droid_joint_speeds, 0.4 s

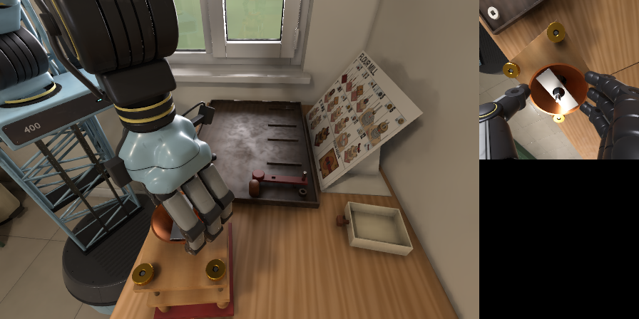R joints -17 29 -25 106 16 46 -15, 696 -19 1053, 2 0 -100, 100 -2 2, 97, tips 0 -61 175, 30 50 178, 0 59 178, -30 50 178. Torso joints 553. Camera 912 -141 1364, -46 60 -66, 81 59 -3

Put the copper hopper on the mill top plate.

[0.01, 0.02, 0.01, 0.01, 0.01, -0.03, -0.01, 0.46, 0.000, 0.000, 0.000, 0.000, 0.000, 0.000, 0.000, 0.000, 0.000, 0.000, 0.000, 0.000, 0.000]
